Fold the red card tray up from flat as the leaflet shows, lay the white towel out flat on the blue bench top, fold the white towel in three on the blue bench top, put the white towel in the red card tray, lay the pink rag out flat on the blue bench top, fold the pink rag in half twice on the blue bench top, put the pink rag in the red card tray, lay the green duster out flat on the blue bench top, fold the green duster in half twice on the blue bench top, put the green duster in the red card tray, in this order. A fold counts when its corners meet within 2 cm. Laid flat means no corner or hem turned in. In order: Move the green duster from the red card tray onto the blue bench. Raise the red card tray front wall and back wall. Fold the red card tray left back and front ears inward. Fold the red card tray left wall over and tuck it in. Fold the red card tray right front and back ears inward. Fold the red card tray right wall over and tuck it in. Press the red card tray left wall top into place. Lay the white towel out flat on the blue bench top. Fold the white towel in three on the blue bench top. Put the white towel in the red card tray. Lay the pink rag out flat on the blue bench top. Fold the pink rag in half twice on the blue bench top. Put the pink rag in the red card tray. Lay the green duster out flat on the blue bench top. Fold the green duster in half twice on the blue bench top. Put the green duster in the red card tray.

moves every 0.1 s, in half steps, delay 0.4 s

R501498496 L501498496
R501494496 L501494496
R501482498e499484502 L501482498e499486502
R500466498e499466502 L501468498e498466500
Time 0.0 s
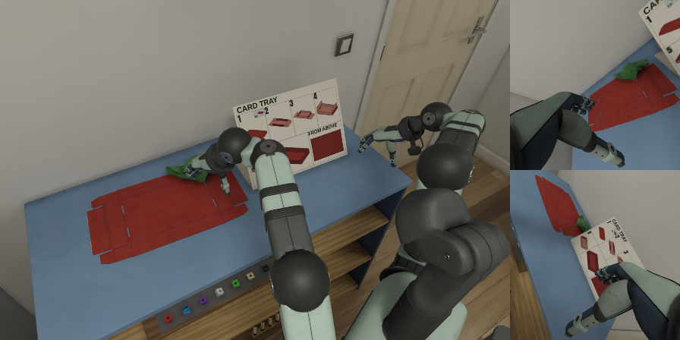C545 R588667428500600500422500563080t513490603i518589604m503589605r489590602e586608357 L475652389500600500578500438080t513510603i518411604m503411605r489410602e519621309

R499454496e500456502 L499454496e499458502
R501444496e504456499 L499444496e502462508
R501446496e502458500 L501448496e502462508
R500454498e500458502 L501456496e501462504
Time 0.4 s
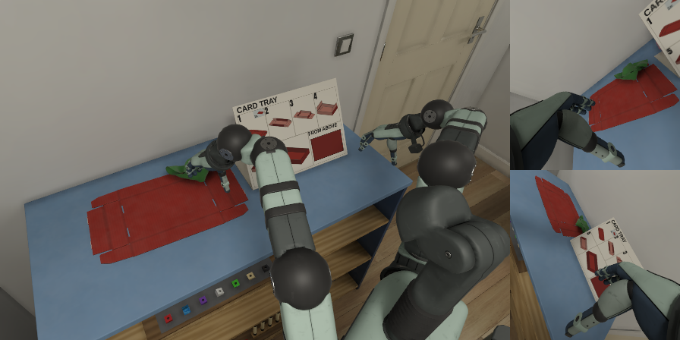C545 R588663428500600500422500563080t513490603i518589604m503589605r489590602e587604357 L475648389500600500578500437080t513510603i518411604m503411605r489410602e519617309

R500460498e499460502 L499460496e498460500
R501460496e499460502 L499460496e499460502
R501458496e499460502 L501458496e499462502
R501460496e499460502 L501462496e499462502
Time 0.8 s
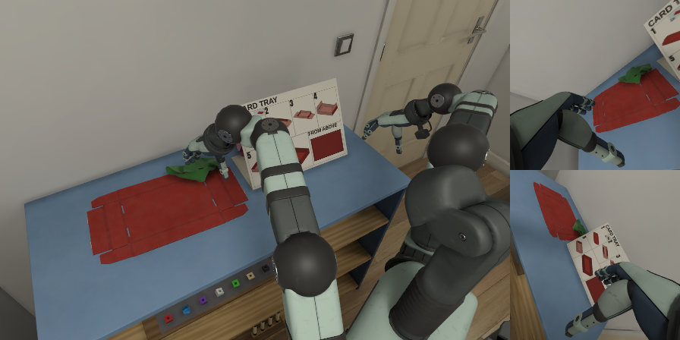C545 R588652428500600500422500563080t513490603i518589604m503589605r489590602e587595356 L475637389500600500578500438080t513510603i518411604m503411605r489410602e520608310

R501472496e493462506 L501472496e495460497
R500486498
R500496498
L501500498
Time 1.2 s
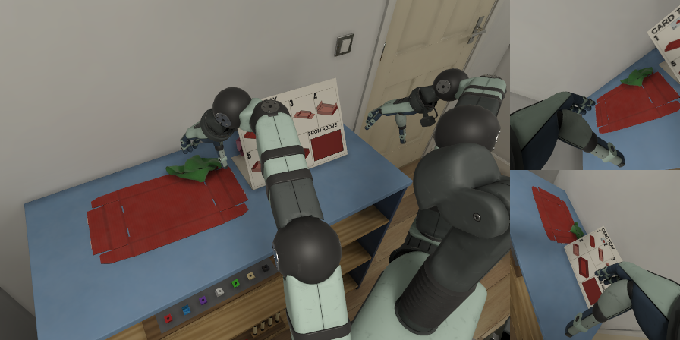C545 R588643428500600500422500563080t513490603i518589604m503589605r489590602e587586357 L475629389500600500578500438080t513510603i518411604m503411605r489410602e519599309

hold
hold
B501501499
B506505493
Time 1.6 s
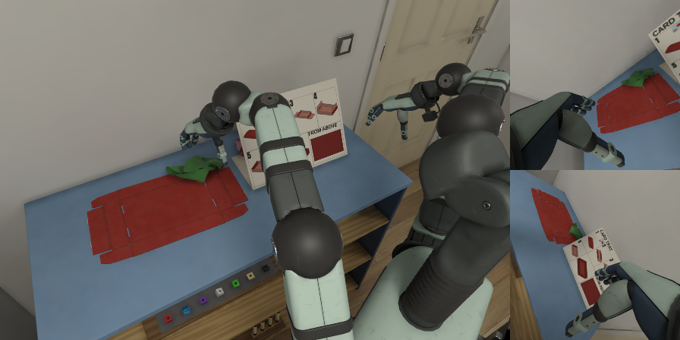C545 R588642428500600500422500563080t513490603i518589604m503589605r489590602e586583357 L475628389500600500578500438080t513510603i518411604m503411605r489410602e519596309

B515512480
B525521466
B535529455
B542534447
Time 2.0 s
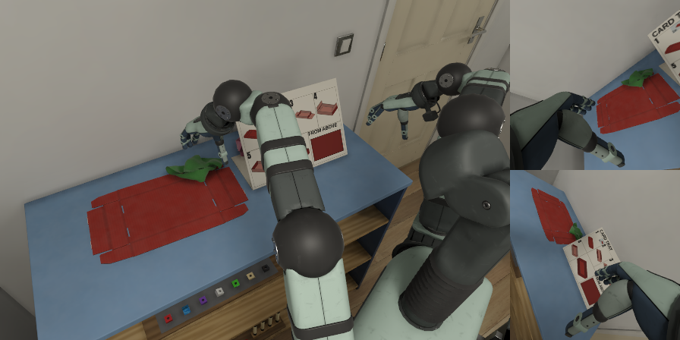C545 R588641428500600500423500563080t513490603i518589604m503589605r489590602e586583357 L475627390500600500578500437080t513510603i518411604m503411605r489410602e518596309

B547537441
B547537439
B545535441
B541532447
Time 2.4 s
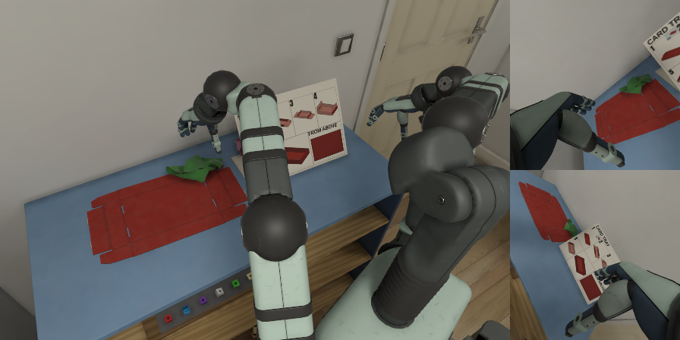C545 R586641426500600500431500573080t513490603i518589604m503589605r489590602e574583356 L469627402500600500569500427080t513510603i518411604m503411605r489410602e501596317

B535527455
B525520467
B514512481
hold
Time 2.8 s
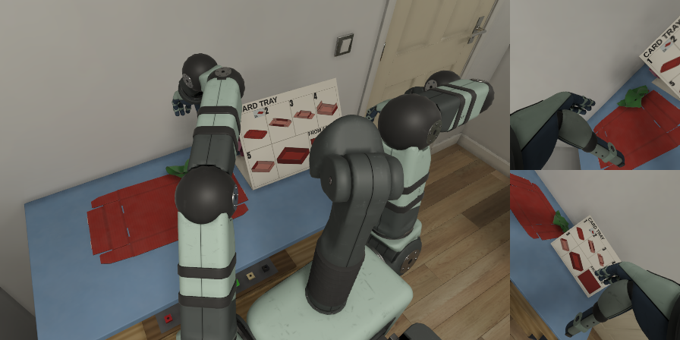C545 R583642424500600500445500584080t513490603i518589604m503589605r489590602e560583357 L463628422500600499555499416080t513510603i518411604m503411605r489410602e481596332

hold
hold
hold
hold
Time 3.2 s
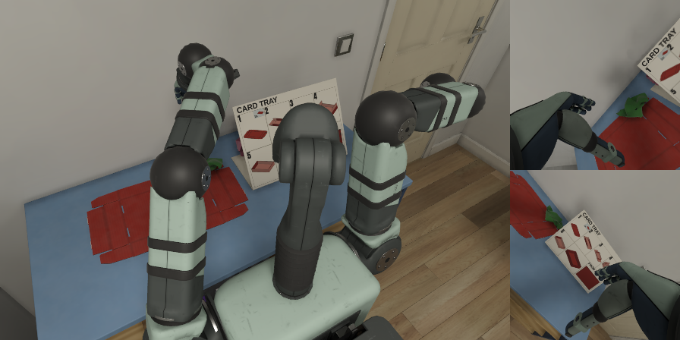C545 R582641424500600500451500587080t513490603i518589604m503589605r489590602e555583358 L462628429500600500549499413080t513510603i518411604m503411605r489410602e474596338

L490502500
hold
hold
hold
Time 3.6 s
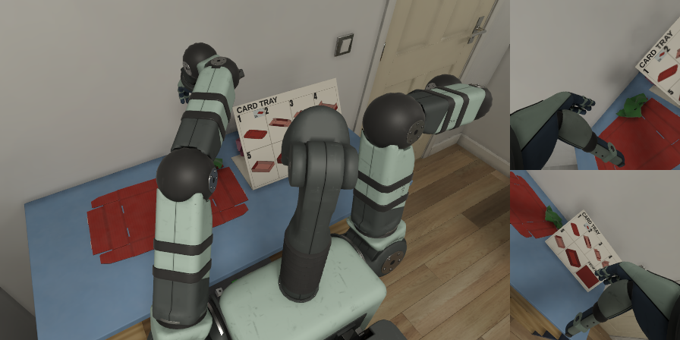C545 R583642423500600500451500587080t513490603i518589604m503589605r489590602e555583358 L464627429500600500549500413080t513510603i518411604m503411605r489410602e474596338

hold
hold
Li499500500m500511500r500504501
Li497500500m500533492r500524499
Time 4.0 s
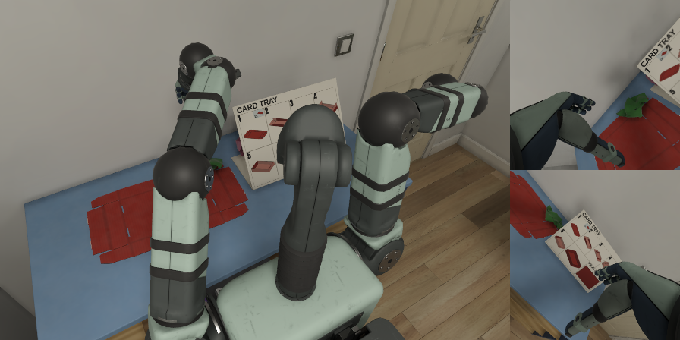C545 R583641423500600500451500587080t513490603i518589604m503589605r489590602e555583358 L463627429500600500549500413080t513510603i518411604m503411605r489410602e474596338

Li496500500m501548473r501551481
Li496500500m502540461r502551460
Lm502521465r503531456
Lm501506481
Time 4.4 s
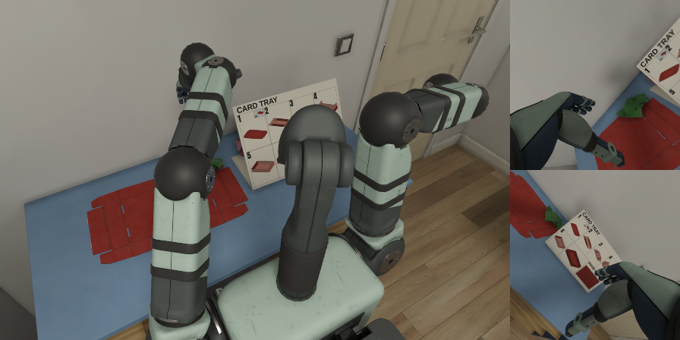C545 R582642424500600500451500587080t513490603i518589604m503589605r489590602e555583358 L463627429500600500549500413080t513510603i517411604m503423605r489417603e474596338

hold
Lr500500496
L489510490t500498500i500501500m500500499
L472534472502500501500t500495501i500505501m500500499
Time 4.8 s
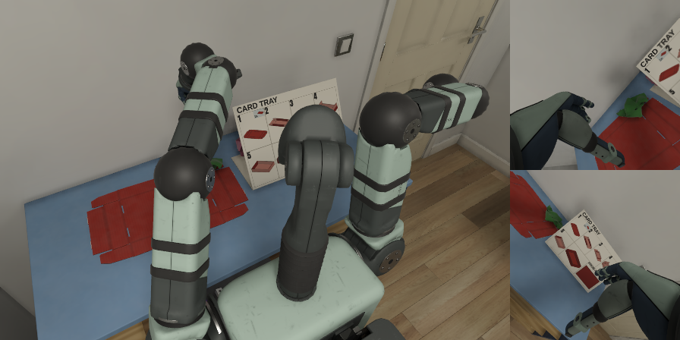C545 R583641423500600500451500587080t513490603i518589604m503589605r489590602e555583358 L463627429500600500549500413060t513511603i513412604m505463564r492467559e474596338

L458550457505500503500t500496501i500501500
L453556452507502502500i500499500
L453558452t500497500i500499499
L458556455504502501500t500493501i500502500
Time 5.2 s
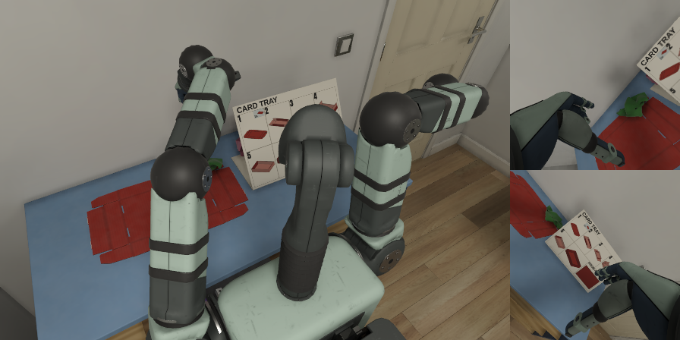C545 R583642424500600500451500587080t513490603i518589604m503589605r489590602e555583358 L461631427500600500549500413056t513508604i513416605m505463562r492467556e470594335

L458556457505502503500t500499500i500498499
L460554454505500503500t500498499i500500499
L457556451505500503500t500496494i500504495
L457560453505502503500i500506495
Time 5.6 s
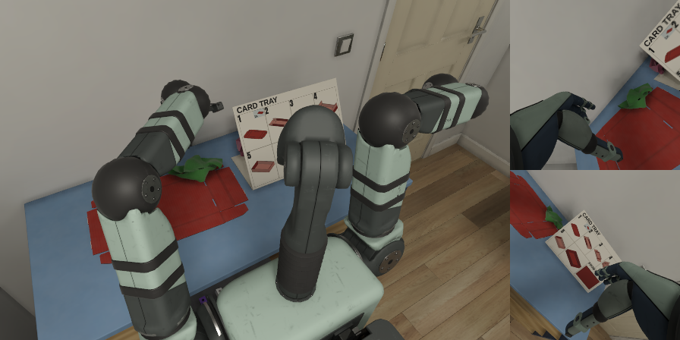C545 R582641423500600500451500587080t513490603i518589604m503589605r489590602e555583358 L450644417498600504548505413050t513504604i513418606m505463562r492467556e454590324

L460562454t500491500i500509501m500500499r500500499
L460562454502500501500t500500499i500499499m500500501r500499500
L463562458505500503500t500498495i500502495
L465564459505500503500m500500501
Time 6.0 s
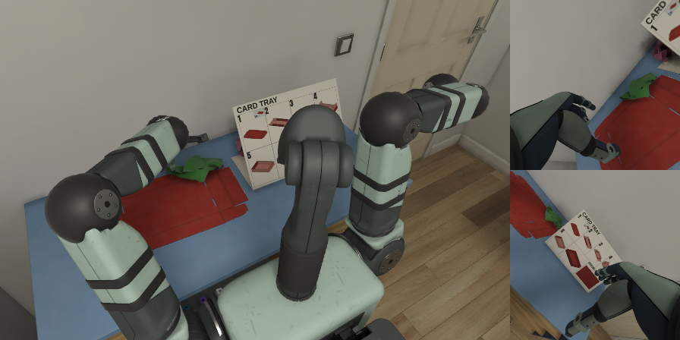C545 R583641423500600500451500587080t513490603i518589604m503589605r489590602e555583358 L441656408496600508547509412043t513499601i513423602m505463562r492467556e442591316

L471568460505502503500t499498494i499502494
L481570464507502504500t500496495i500504494
L490574468507502504500t500496495i500504494
L501576473507502502500t500496496i500504496e469532524
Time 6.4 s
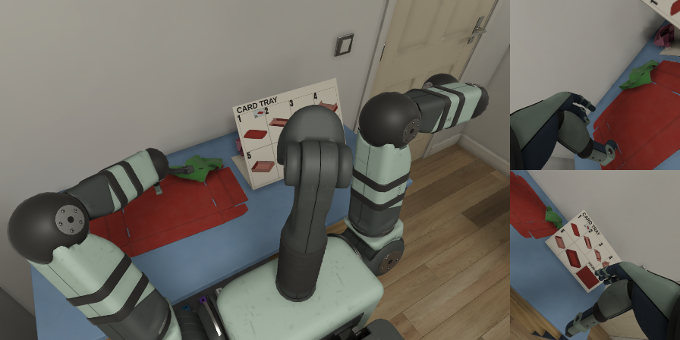C545 R582641423500600500451500587080t513490603i518589604m503589605r489590602e555583358 L433671399494599511547513413038t513495597i513426598m505463563r492466556e433595312

L506580476507502502500t500496498i500504499
L506578474507502504500t500495499i500505500
L503578470507502504500t501495500i501505500
L503578470507502504500t501495500i501505500
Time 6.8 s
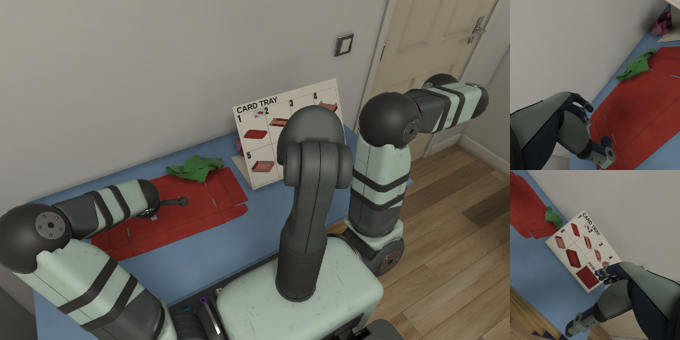C545 R582641423500600500451500587080t513490603i518589604m503589605r489590602e555583358 L430687392492598516545518413031t513491591i513431592m505463563r492466556e426600313

L504566474507502502500
L502534485
Lt500499499i501504498m500500499r500500499
Lt500493498i501510497m500500497r500500498
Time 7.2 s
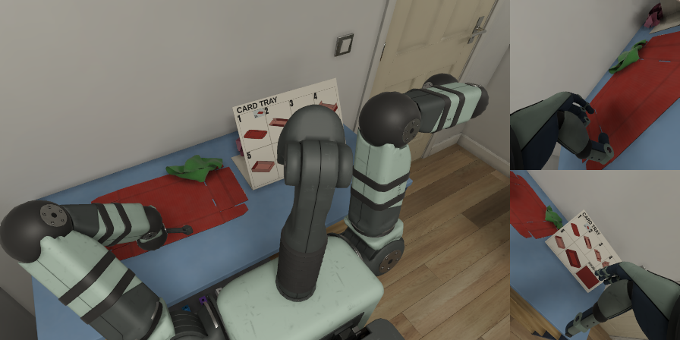C545 R582641423500600500451500587080t513490603i518589604m503589605r489590602e555583358 L431705387489597522543524413023t513486591i514436592m505463563r492466556e420609322

Lt500501500i499500500m500500499r500501500
Lt500501500i499497501m500500501
hold
R498500500 Lm500500501
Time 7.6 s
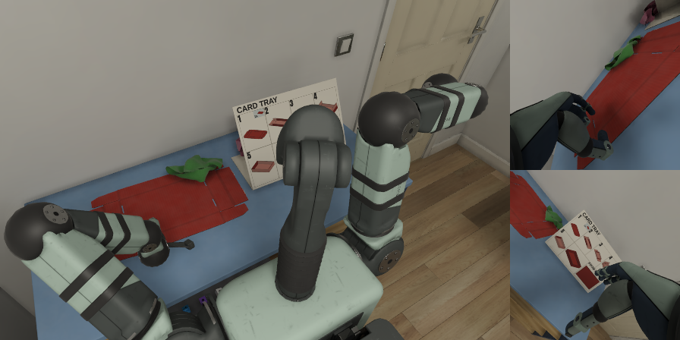C545 R582641423500600500451500587080t513490603i518589604m503589605r489590602e555583358 L431709385489597523542526413017t514482590i515442590m505463562r492466555e418612324

R497502503
R494508508499500502500
R489514513497500503500e502502510
R483520521497502503500
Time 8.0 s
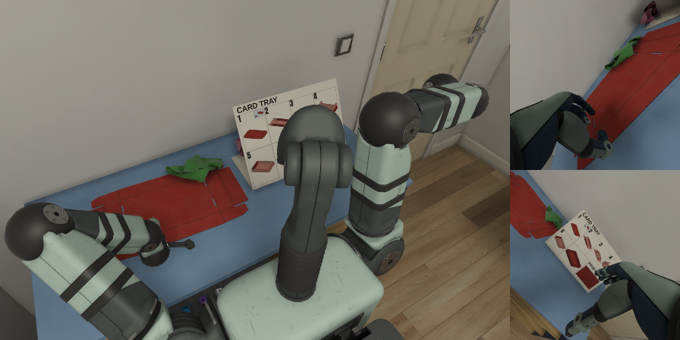C545 R582641423500600500451500587080t513490603i518589604m503589605r489590602e555583358 L431709385489597523542526413019t514483590i514439591m505463563r492467555e418612324

R476524527497502505500e503502514
R470530530495502505500e508502515
R465534534493502506500e507504521
R459540535493502506500e504504526
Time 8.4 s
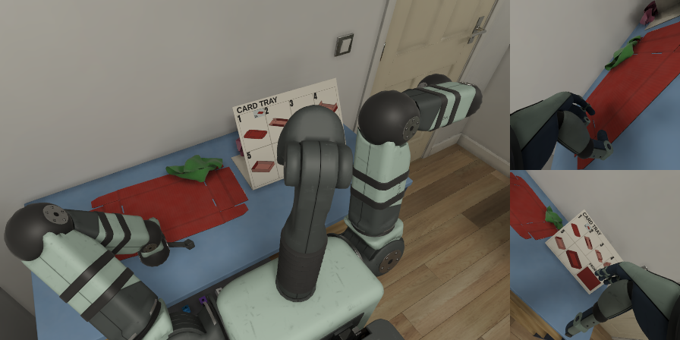C545 R580644427498600498451501587080t513490603i518589604m503589605r489590602e555584360 L431709385489597523542526413019t514483590i514439591m505463563r492467555e418613324

R452546537494502508500e505506528
R443550537494502508500e505508528
R436552535494502508500e505508528
R431556530494502508500e503508530
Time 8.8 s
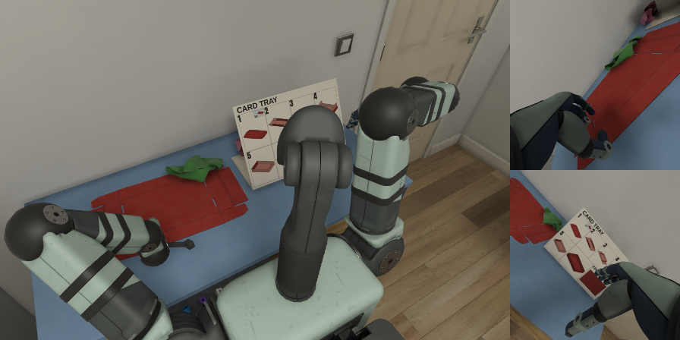C545 R572652434494600493452503588080t513490603i518589604m503589605r489590602e556584364 L431709385489597523542526413019t514483590i514439591m505463563r492467555e418612324

R424558525494502508500e504510532
R415558521494502508500e504512532
R409558515494502508500e506512532
R405554507496502509500e506514532
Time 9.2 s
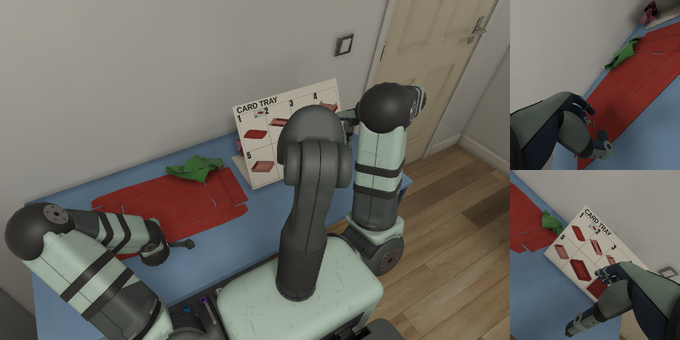C545 R558664442488598487453506588080t513490603i518589604m503589605r489590602e558586371 L431709386489597523542526413019t514483590i514439591m505463563r492467555e418612324

R399548501497502511500e506514532
R397542493497502511500e506514532
R393536486499500511500e506516532
R392526480501500512500e506516532
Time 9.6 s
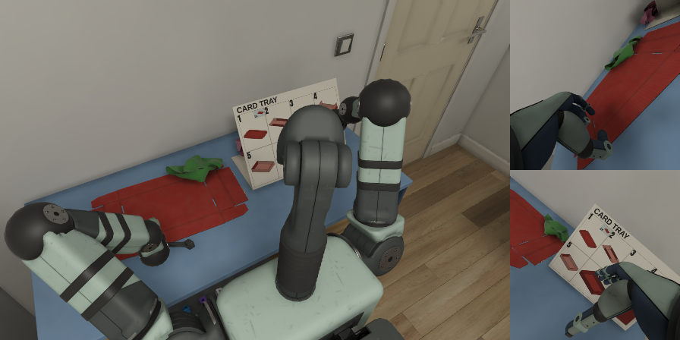C545 R537677446482597482454507589080t513490603i518589604m503589605r489590602e559589378 L431709386489597523542526413019t514483590i514439591m505463563r492467555e418612323

R392516473501500514500e507516529
R397506466503500514500e507516527
R402496463505498513500e509516527
R410486461505498513500e509518529
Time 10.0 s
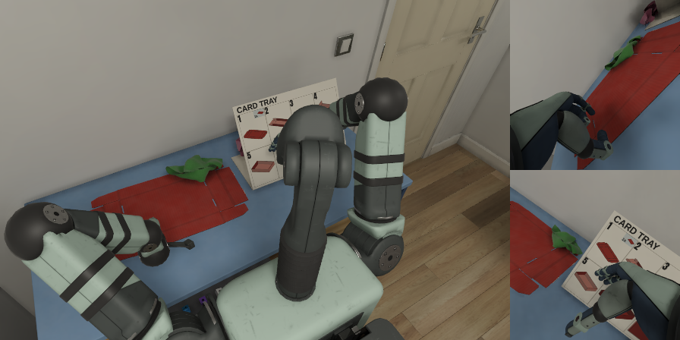C545 R513686444473594481454505589080t513490603i518589604m503589605r489590602e560592384 L431709385489597523542526413019t514483590i514439591m505463563r492467555e418612323

R420484460507498513500e509520529
R433484461511496510500e510524531
R448486466511494503500e510528532
R462488470514492499500e511530534
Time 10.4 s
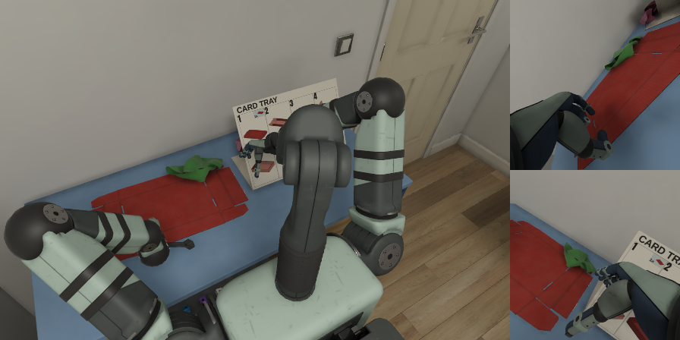C545 R491685437464592483453498589080t513490603i518589604m503589605r489590602e563595390 L431709385489597523542526413019t514483590i514439591m505463563r492467555e418612324

R478490477517492494500e513530534
R490490484518492491500e513532534
R500488492520492489500e514534532
R507488496519492487500e514534530
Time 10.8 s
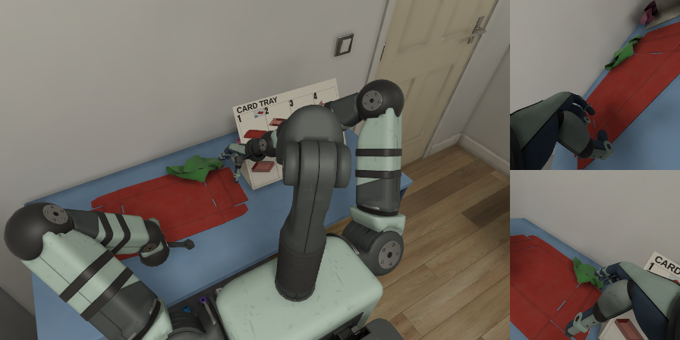C545 R479683430462592490450489586080t513490603i518589604m503589605r489590602e565600396 L431709385489597523542526413019t514483590i514439591m505463563r492467555e418612323

R514486499517494487500e513532526
R517484504517496487500e514528523
R520484505516496488500e511526520
R520484507514498490500e510524516
